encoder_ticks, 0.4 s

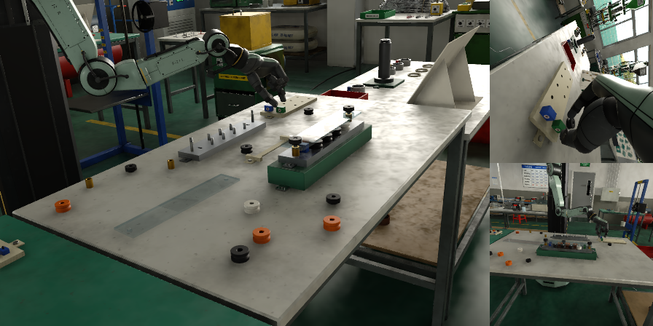R joints -55 13 93 5 -53 -47, 449 533 52, 53 12 -84, -4 99 11, 12, tips 19 34 148, 21 79 150, 8 52 90, -14 48 80. Torso joints 655. Base. Camera 1359 -638 435, -63 69 -37, 75 65 -6
1421,2198,3105,2099,1443,1509,12,19,34,148,21,79,150,8,52,90,-14,48,80,655,0,0,2048

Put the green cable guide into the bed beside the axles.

1420,2193,3085,2101,1468,1507,12,19,34,148,21,78,150,8,52,90,-14,49,79,655,0,0,2048
